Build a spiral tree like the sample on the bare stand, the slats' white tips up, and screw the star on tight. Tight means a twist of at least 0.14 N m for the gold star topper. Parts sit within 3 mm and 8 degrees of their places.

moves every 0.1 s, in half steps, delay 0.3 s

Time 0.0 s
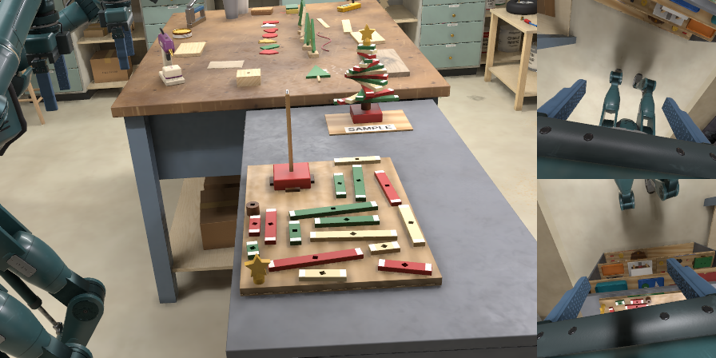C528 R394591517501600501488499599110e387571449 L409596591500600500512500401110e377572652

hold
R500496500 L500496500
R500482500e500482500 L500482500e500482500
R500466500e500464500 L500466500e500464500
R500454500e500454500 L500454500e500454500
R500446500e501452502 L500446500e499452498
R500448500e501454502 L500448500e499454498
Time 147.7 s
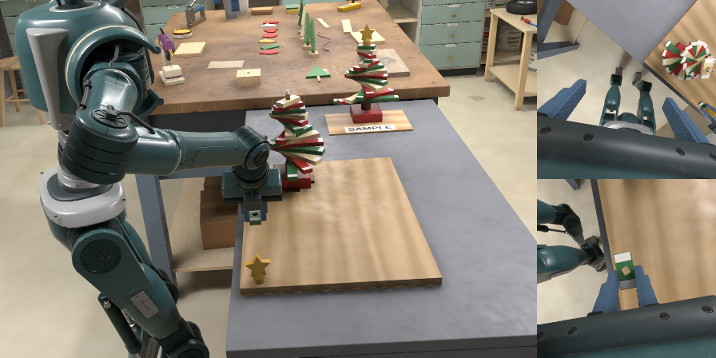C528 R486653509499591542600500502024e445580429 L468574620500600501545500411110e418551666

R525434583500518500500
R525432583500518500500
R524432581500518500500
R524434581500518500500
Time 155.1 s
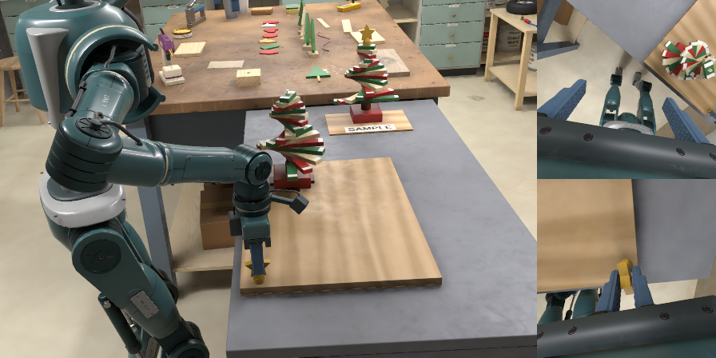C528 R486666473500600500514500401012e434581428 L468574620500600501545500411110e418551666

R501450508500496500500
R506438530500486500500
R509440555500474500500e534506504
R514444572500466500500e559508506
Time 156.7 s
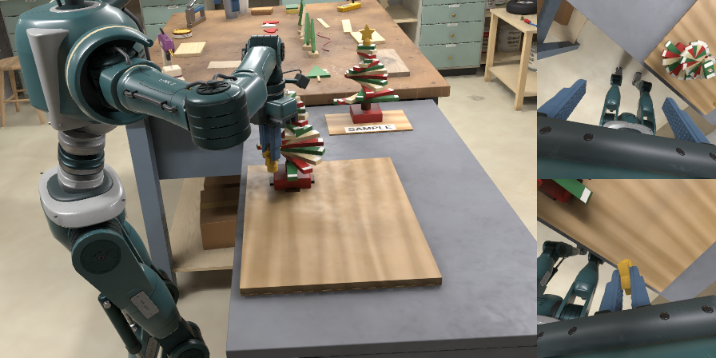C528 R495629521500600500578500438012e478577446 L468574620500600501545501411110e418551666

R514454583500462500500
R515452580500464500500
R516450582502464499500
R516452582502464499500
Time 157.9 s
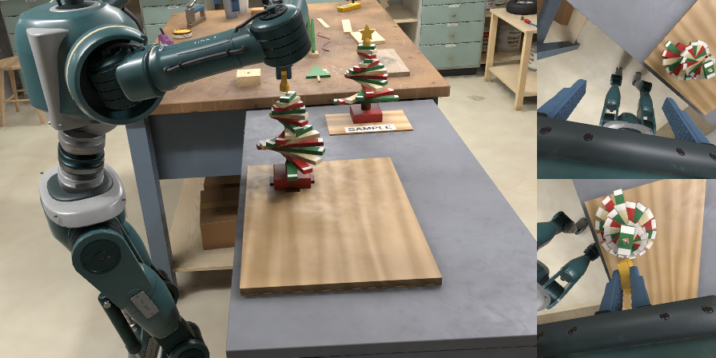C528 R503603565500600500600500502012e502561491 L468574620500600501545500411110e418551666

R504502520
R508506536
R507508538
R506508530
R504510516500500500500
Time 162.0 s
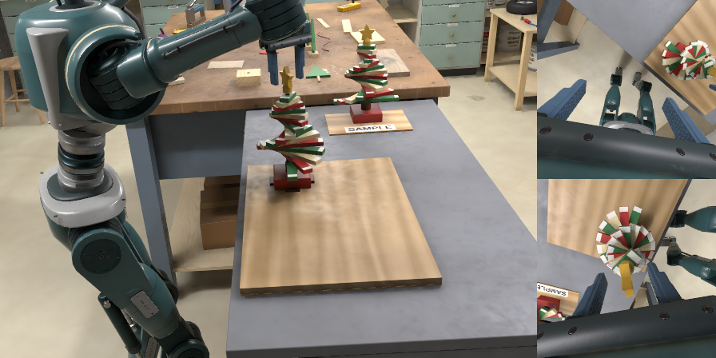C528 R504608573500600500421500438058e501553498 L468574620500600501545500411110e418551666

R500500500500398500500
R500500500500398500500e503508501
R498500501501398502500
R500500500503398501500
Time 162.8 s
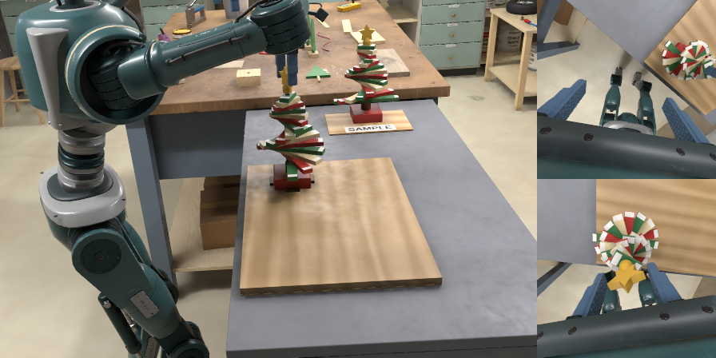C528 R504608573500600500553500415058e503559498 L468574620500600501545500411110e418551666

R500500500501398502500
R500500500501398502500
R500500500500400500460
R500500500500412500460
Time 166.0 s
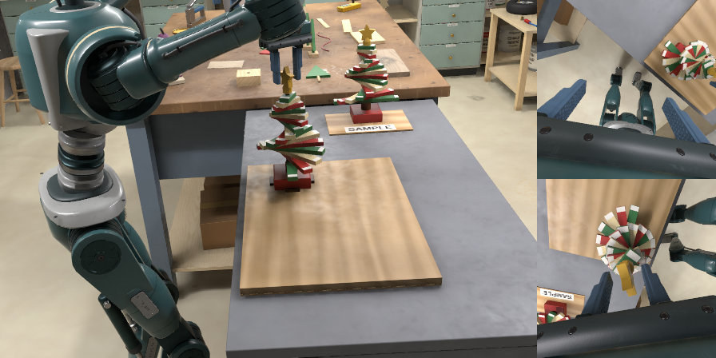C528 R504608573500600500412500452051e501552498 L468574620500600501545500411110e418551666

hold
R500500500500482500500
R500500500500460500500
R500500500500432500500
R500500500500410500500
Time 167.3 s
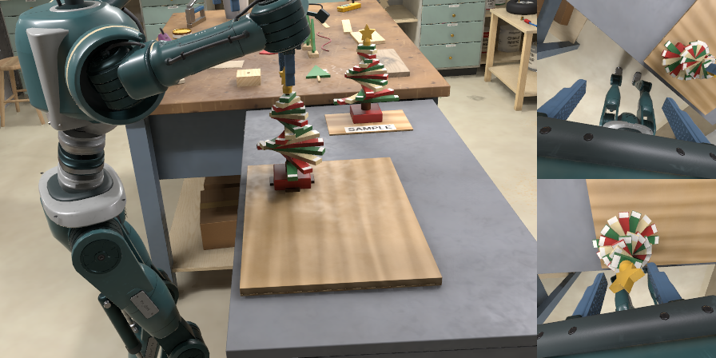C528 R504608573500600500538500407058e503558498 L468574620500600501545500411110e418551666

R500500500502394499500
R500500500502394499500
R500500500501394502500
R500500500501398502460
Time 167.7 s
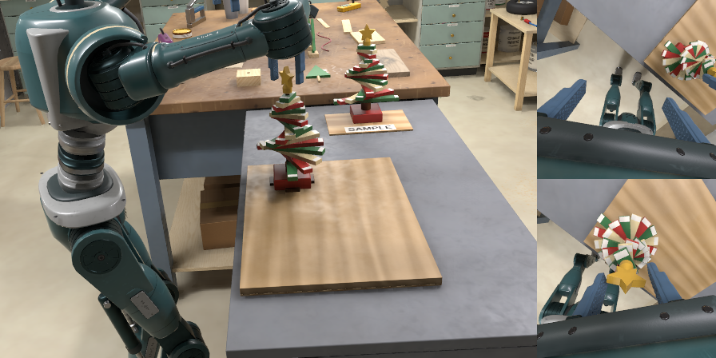C528 R504608573500600500588500453058e503560498 L468574620500600501545500411110e418551666

R500500500500410500460
R500500500500428500460
R500500500500452500463
R500500500500476500500
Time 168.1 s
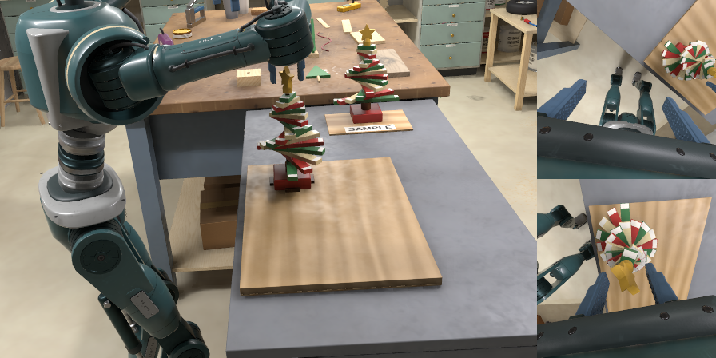C528 R504608573500600500594500534044e504564499 L468574620500600501545500411110e418551666

R500500500500506500500e498492496
R500500500500536500500
R500500500500570500500
R500500500500598500500
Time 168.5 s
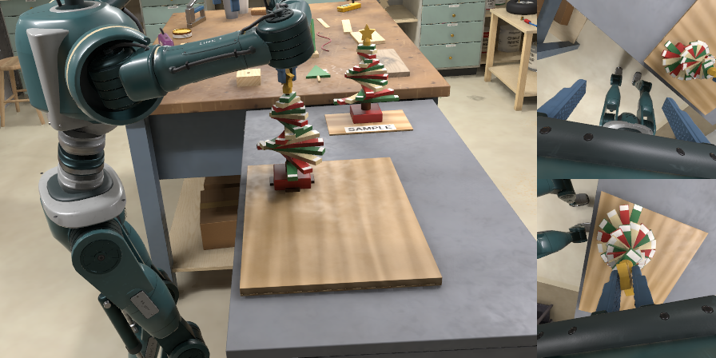C528 R504608573500600500584500554013e504565499 L468574620500600501545500411110e418551666

R500500500500610500500
R500500500500610500500
R500500500500610500500e496484500
R500500500499612498500
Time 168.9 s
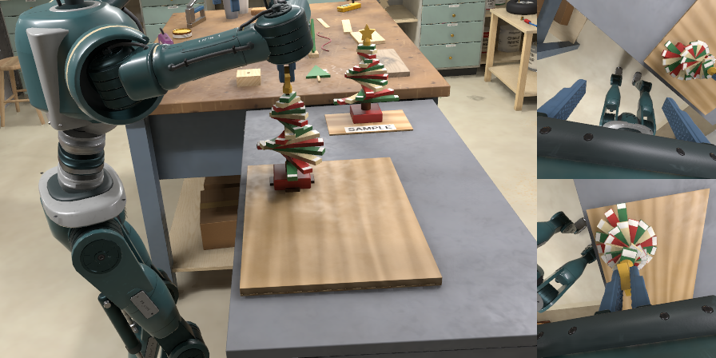C528 R504608573500600500599500489012e504562498 L468574620500600501545500411110e418551666

R500500500497614499500
R502500499498612501500
R502500499499612498500
R500500500497612499500
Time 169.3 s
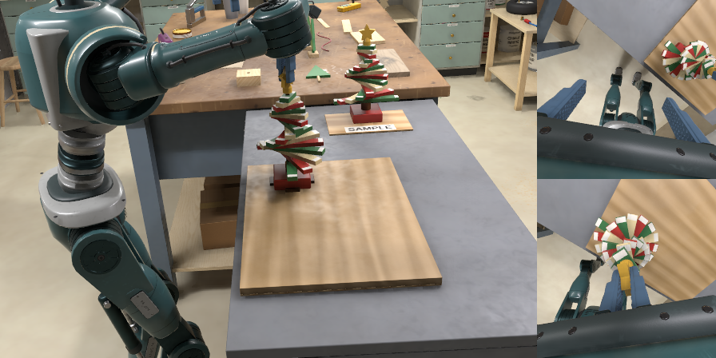C528 R504608573500600500567500426012e503560498 L468574620500600501545500411110e418551666

R500500500497612499500e494480502
R500500500497610499500
R500500500497612499500
R500500500497608499500
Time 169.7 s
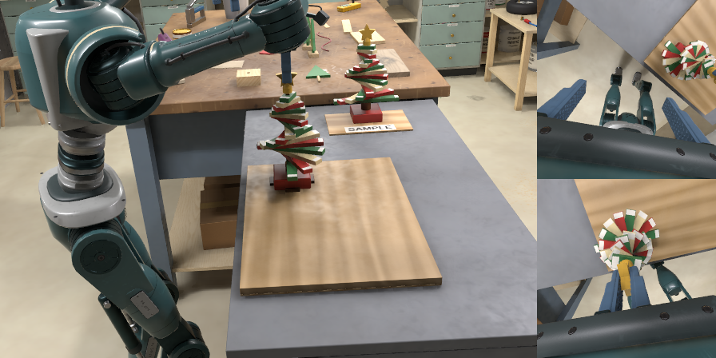C528 R504608573500600500490500400012e502558498 L468574620500600501545500411110e418551666

R502500499497584499500
R501500497498554501540
R499500498498530501540
R500500500498514501540
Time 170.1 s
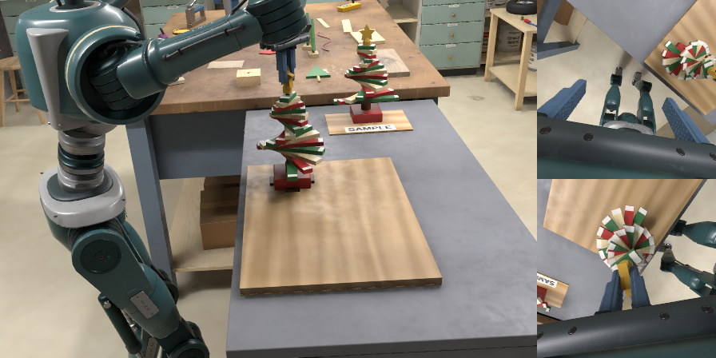C528 R504608574500600500419500442012e501554498 L468574620500600501545500411110e418551666

R501500502500504500536
R500500500
hold
hold
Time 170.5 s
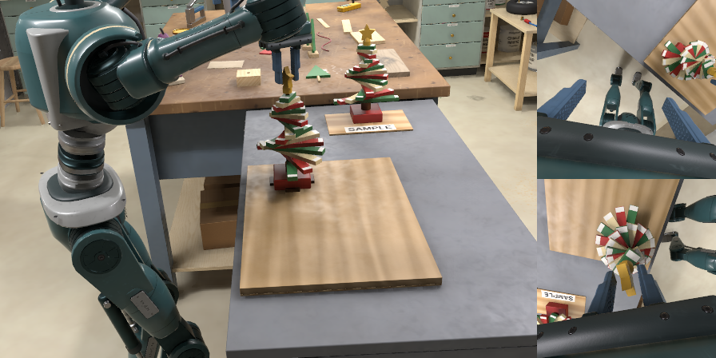C528 R504608573500600500411500454036e501553498 L468574620500600501545500411110e418551666

hold
hold
R500500500500484500500
R500500500500462500500
R500500500500432500500e501502502
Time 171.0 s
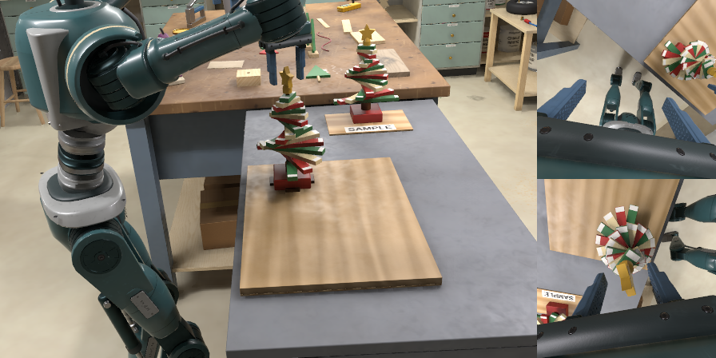C528 R504608573500600500411500454059e501553498 L468574620500600501545500411110e418551666

R500500500500408500500
R500500500500398500500
R500500500501396502500
R500500500501394502500
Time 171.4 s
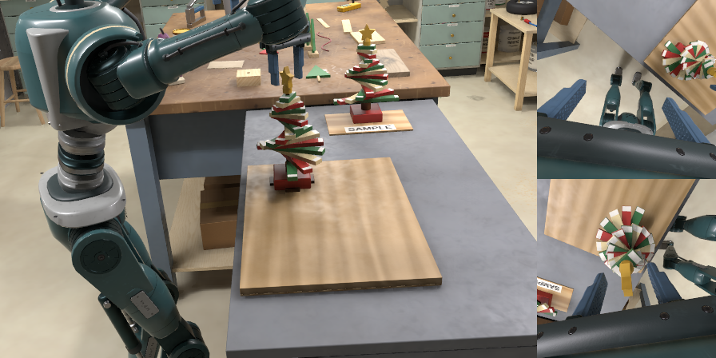C528 R504608573500600500434500425059e501554498 L468574620500600501545500411110e418551666

R500500500500394500500
R500500500502394499500
R500500500501394502500e502508499
R500502500501396502500
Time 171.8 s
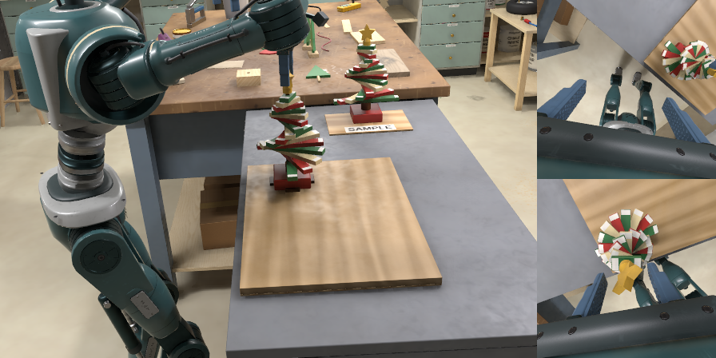C528 R504608573500600500506500400059e503558498 L468574620500600501545500411110e418551666

R500500500500394500500
R500500500500394500500
R500500500501394502500
R501502502501396502500
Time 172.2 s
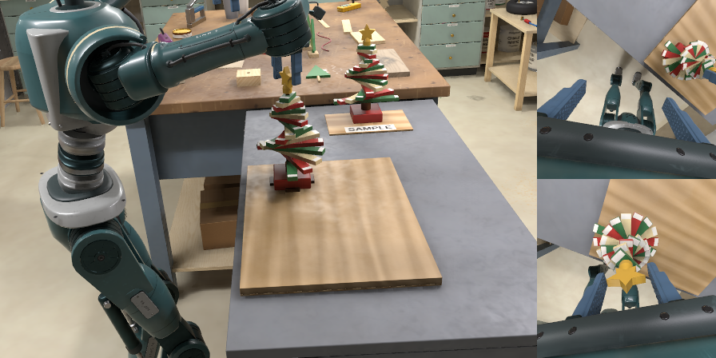C528 R504608573500600500575500434059e503560498 L468574620500600501545500411110e418551666

R500500500503398501460e502506499
R500500500503412501460
R500500500500430500460
R500500500500452500462
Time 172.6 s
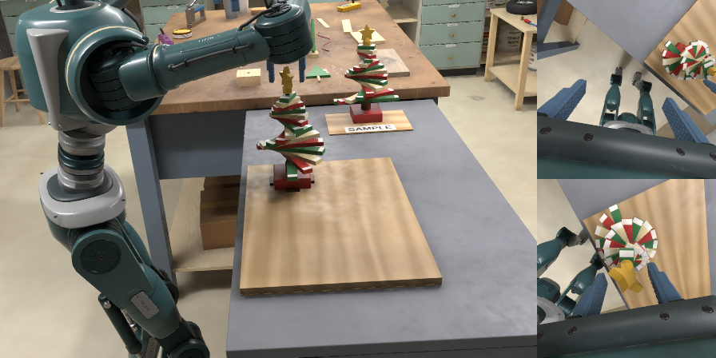C528 R504608573500600500600500506058e504563499 L468574620500600501545500411110e418551666

R500500500500476500500
R500500500500506500500
R500500500500534500500
R500500500500568500500
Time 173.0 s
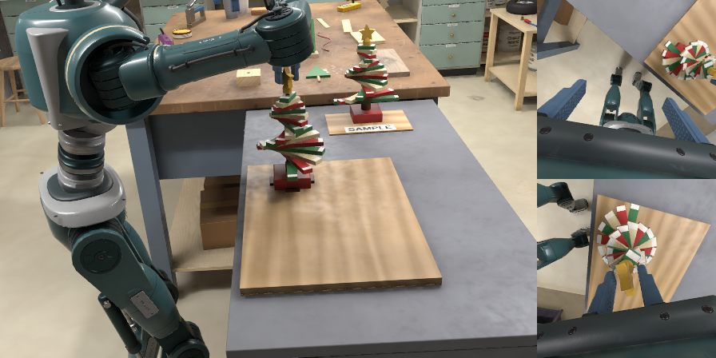C528 R504608573500600500587500550023e504564499 L468574620500600501545500411110e418551666

R500500500500596500500
R500500500500608500500e496484500
R500500500498610501500
R500500500498612501500
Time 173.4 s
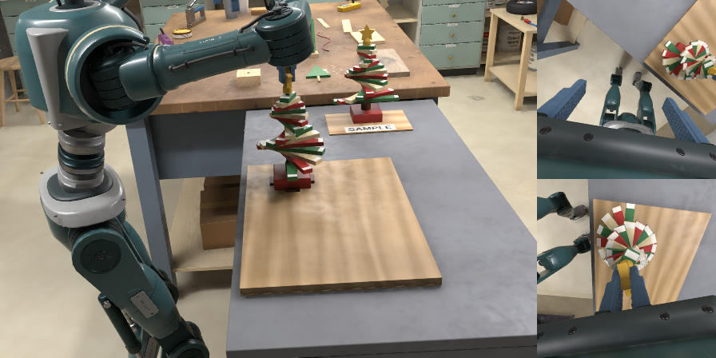C528 R504608573500600500599500517012e504563498 L468574620500600501545500411110e418551666

R500500500499610498500
R500500500499610498500
R500500500497610499500
R502500499498610501500e496482500
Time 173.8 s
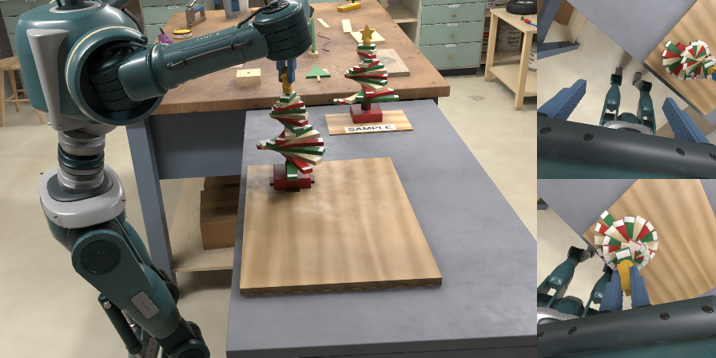C528 R504608573500600500585500448012e503561498 L468574620500600501545500411110e418551666

R500500500497612499500
R500500500497610499500
R500500500497610499500
R502500499497610499500
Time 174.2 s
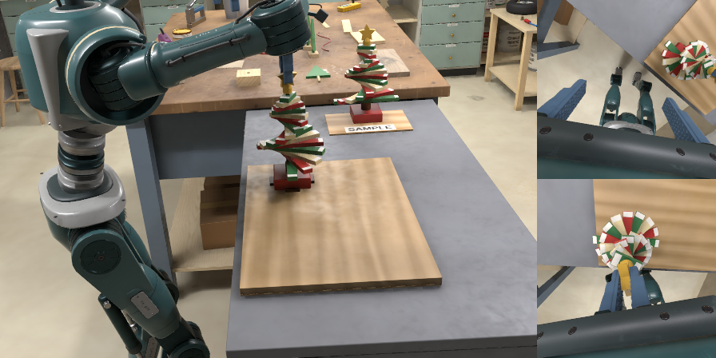C528 R504608573500600500510500400012e502557498 L468574620500600501545500411110e418551666

R500500500497606499500
R500500500497582499500
R499500498498554501540
R499500498498530501540
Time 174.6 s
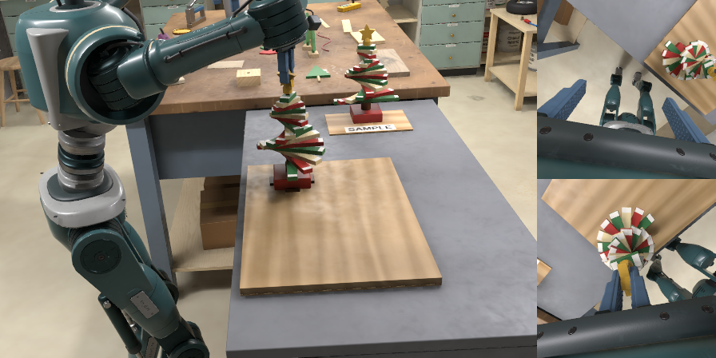C528 R504608574500600500442500419012e502555498 L468574620500600501545500411110e418551666

R500500500498514501540
R500500500500504500535e496490502
Re497492499
hold
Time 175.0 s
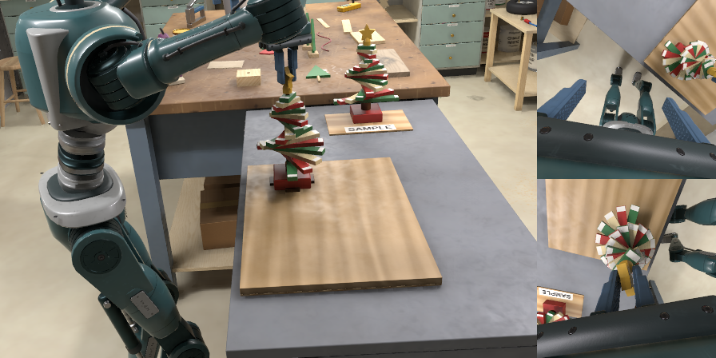C528 R504608573500600500412500453024e501554498 L468574620500600501545500411110e418551666

hold
hold
hold
R500500500500484500500
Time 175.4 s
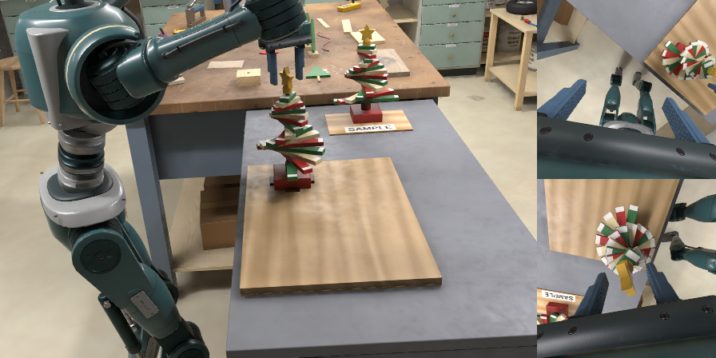C528 R504608573500600500411500454059e501552498 L468574620500600501545500411110e418551666

R500500500500462500500
R501500502500432500500
R501500502500408500500
R500500500501396502500
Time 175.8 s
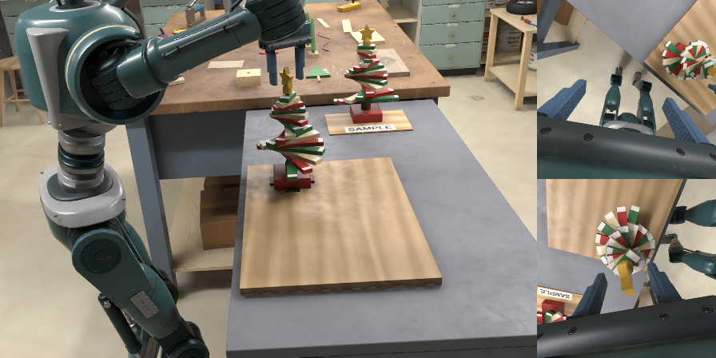C528 R504608573500600500415500447059e501553498 L468574620500600501545500411110e418551666

R500500500501396502500
R500500500500394500500
R500500500502394499500e502508499
R500500500503394501500
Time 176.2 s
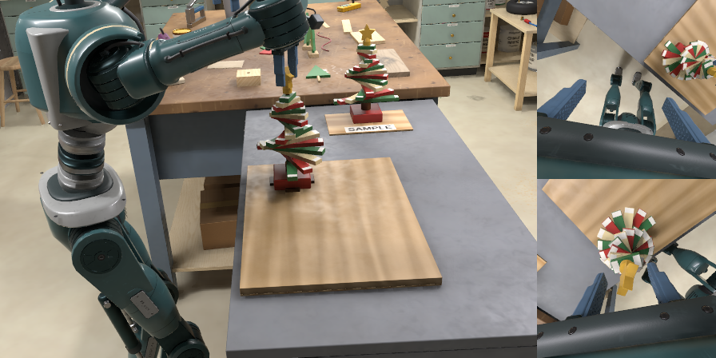C528 R504608574500600500477500403059e502557498 L468574620500600501545500411110e418551666

R500500500501396502500
R500500500500394500500
R500500500500394500500
R500500500500396500500
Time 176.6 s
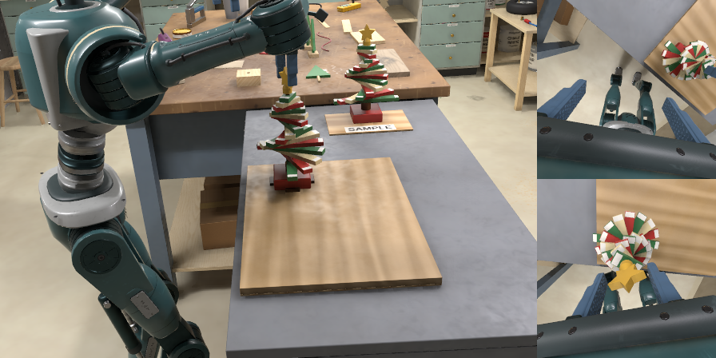C528 R504608574500600500544500410059e503558498 L468574620500600501545500411110e418551666

R500502500501394502500e502508499
R500500500501394502500
R500500500501398502460
R500500500501412502460
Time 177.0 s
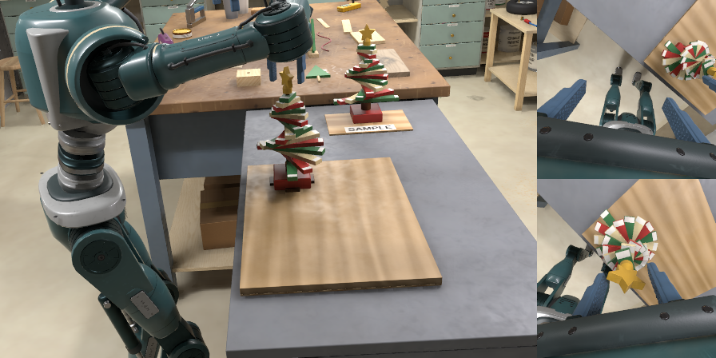C528 R504608574500600500598500478059e504562499 L468574620500600501545500411110e418551666

R500500500500430500460
R500500500502452499460
R500500500500476500468
R500500500500506500500
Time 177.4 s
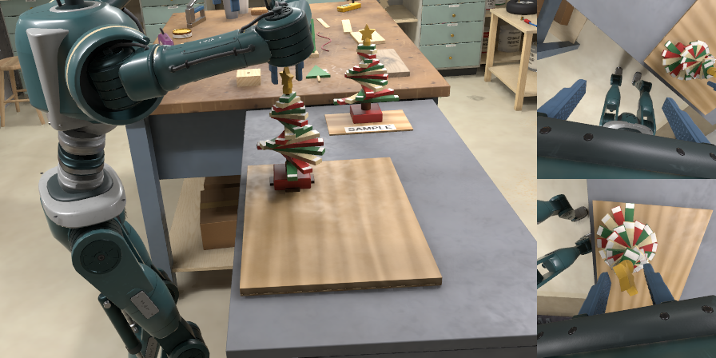C528 R504608573500600500591500542039e504564499 L468574620500600501545500411110e418551666

R500500500500534500500
R500500500500568500500e497488499
R500500500500596500500
R500500500500608500500
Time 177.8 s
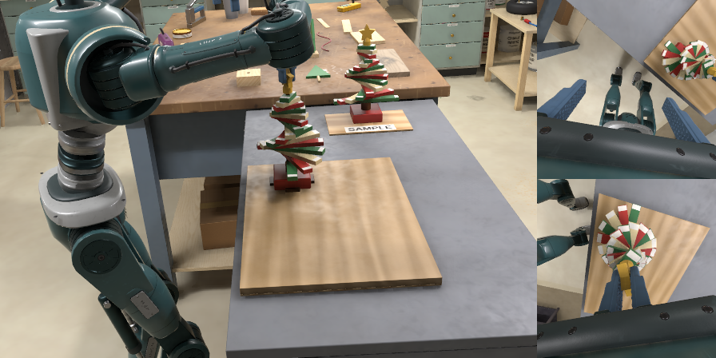C528 R504608574500600500589500546012e504565499 L468574620500600501545500411110e418551666

R500500500498612501500
R500500500497612499500
R500500500497610499500e496482500
R500500500500610500500
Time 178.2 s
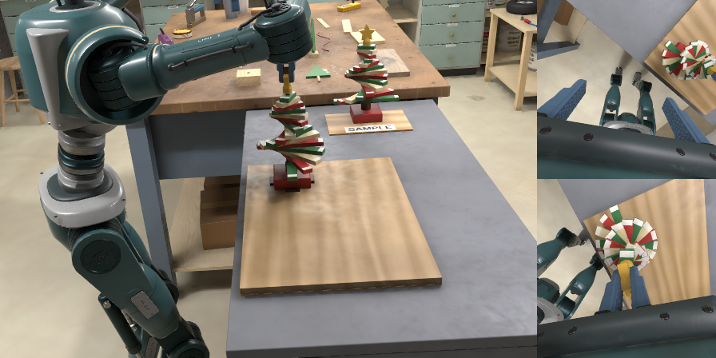C528 R504608573500600500597500477012e504562498 L468574620500600501545500411110e418551666

R500500500500610500500
R500500500497610499500
R500500500497612499500
R500500500498610501500
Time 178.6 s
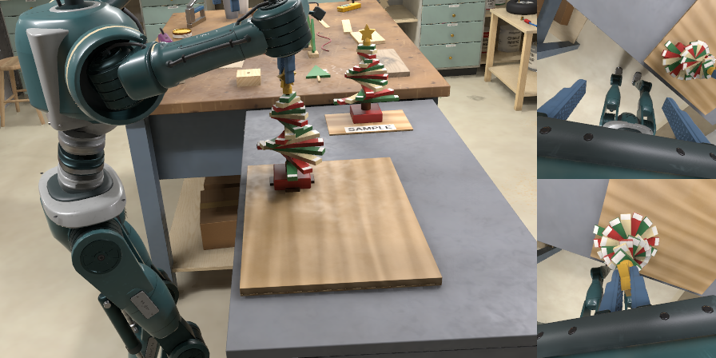C528 R504608573500600501549500413012e503560498 L468574620500600501545500411110e418551666

R500500500498610501500e494480500
R500500500497612499500
R500500500497606499500
R500500500498582501500
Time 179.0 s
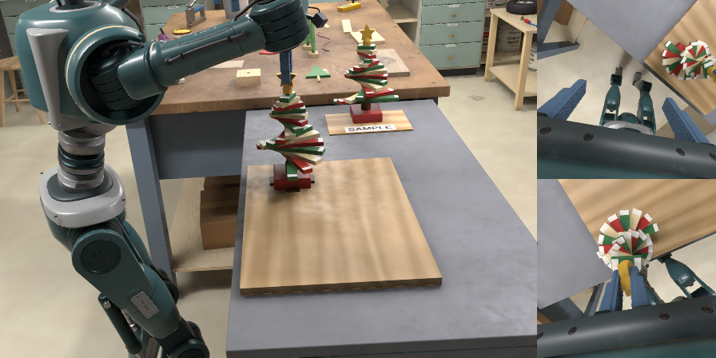C528 R504608574500600501469500405012e502557498 L468574620500600501545500411110e418551666

R499500498498554501540
R499500498498530501540
R500500500498514501540
R501500502500506500536
